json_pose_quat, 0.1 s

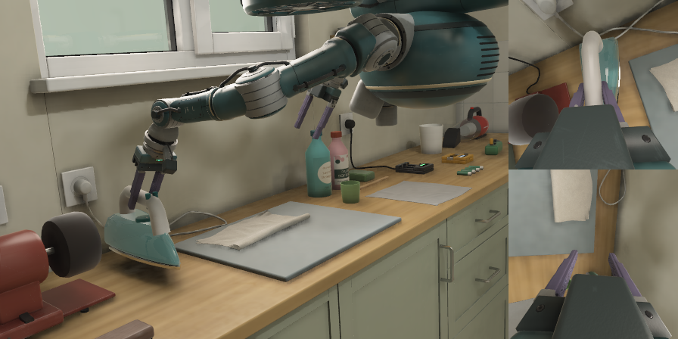R 394 -78 244, 41 22 -89, 91 -5 41, 60. L 446 466 154, 49 8 -87, -20 -96 -20, 29. Camera -542 1127 433, 68 -71 -19, -73 -68 -8
{"right": {"position": [0.394, -0.078, 0.244], "rotation": [0.066, 0.686, 0.688, 0.229], "gripper": 0.060}, "left": {"position": [0.446, 0.466, 0.154], "rotation": [0.071, -0.958, 0.123, -0.249], "gripper": 0.029}}

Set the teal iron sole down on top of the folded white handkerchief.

{"right": {"position": [0.394, -0.077, 0.244], "rotation": [0.067, 0.686, 0.688, 0.229]}, "left": {"position": [0.445, 0.450, 0.184], "rotation": [0.080, -0.961, 0.080, -0.251], "gripper": 0.000}}
